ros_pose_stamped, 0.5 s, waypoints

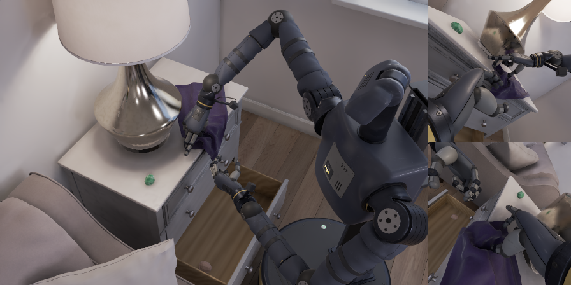R 426 -430 755, 5 -12 -99, 74 68 -5, 80, tips 14 20 125, 26 140 101, 4 90 124, -10 40 66, -22 39 59. L 347 -302 750, -41 -91 -3, -91 41 -7, 44, tips 15 -17 124, 24 -77 125, 6 -76 125, -10 -41 66, -22 -39 60. Camera 692 661 2007, -19 -63 -75, -96 28 1
right_pose: {position: {x: 0.4255, y: -0.4300, z: 0.7546}, orientation: {x: 0.400, y: 0.914, z: -0.047, w: 0.046}}
right_gripper: {position: 0.0795}
right_thumb: {thumb_x: 0.0135, thumb_y: 0.0203, thumb_z: 0.1253}
right_index: {index_x: 0.0256, index_y: 0.1401, index_z: 0.1013}
right_middle: {middle_x: 0.0040, middle_y: 0.0896, middle_z: 0.1241}
right_ring: {ring_x: -0.0098, ring_y: 0.0398, ring_z: 0.0662}
right_little: {little_x: -0.0216, little_y: 0.0389, little_z: 0.0594}
left_pose: {position: {x: 0.3473, y: -0.3018, z: 0.7496}, orientation: {x: 0.369, y: -0.615, z: 0.399, w: 0.571}}
left_gripper: {position: 0.0443}
left_thumb: {thumb_x: 0.0150, thumb_y: -0.0171, thumb_z: 0.1243}
left_index: {index_x: 0.0238, index_y: -0.0766, index_z: 0.1254}
left_middle: {middle_x: 0.0064, middle_y: -0.0764, middle_z: 0.1253}
left_ring: {ring_x: -0.0098, ring_y: -0.0406, ring_z: 0.0657}
left_little: {little_x: -0.0215, little_y: -0.0392, little_z: 0.0598}

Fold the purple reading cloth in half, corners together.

right_pose: {position: {x: 0.4231, y: -0.4315, z: 0.7479}, orientation: {x: 0.399, y: 0.915, z: -0.052, w: 0.039}}
right_gripper: {position: 0.0815}
right_thumb: {thumb_x: 0.0137, thumb_y: 0.0196, thumb_z: 0.1254}
right_index: {index_x: 0.0257, index_y: 0.1406, index_z: 0.1010}
right_middle: {middle_x: 0.0038, middle_y: 0.0931, middle_z: 0.1269}
right_ring: {ring_x: -0.0098, ring_y: 0.0397, ring_z: 0.0662}
right_little: {little_x: -0.0212, little_y: 0.0390, little_z: 0.0590}
left_pose: {position: {x: 0.3477, y: -0.3026, z: 0.7489}, orientation: {x: 0.369, y: -0.615, z: 0.398, w: 0.572}}
left_gripper: {position: 0.0446}
left_thumb: {thumb_x: 0.0146, thumb_y: -0.0164, thumb_z: 0.1242}
left_middle: {middle_x: 0.0066, middle_y: -0.0766, middle_z: 0.1254}
left_ring: {ring_x: -0.0099, ring_y: -0.0401, ring_z: 0.0661}
left_little: {little_x: -0.0218, little_y: -0.0395, little_z: 0.0593}
